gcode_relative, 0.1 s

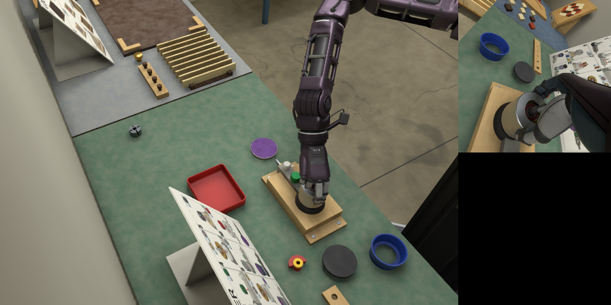R 445 -191 103, -1 -1 -100, 41 91 -1, 56, tips 14 7 105, 20 76 107, 5 74 105, -8 35 48, -18 35 43. Base. Camera 873 152 861, -31 -54 -78, -87 50 0

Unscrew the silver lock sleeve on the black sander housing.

G91 G1 X0.1 Y0.5 Z0.0 A0.1 B0.2 C10.6 S40.6
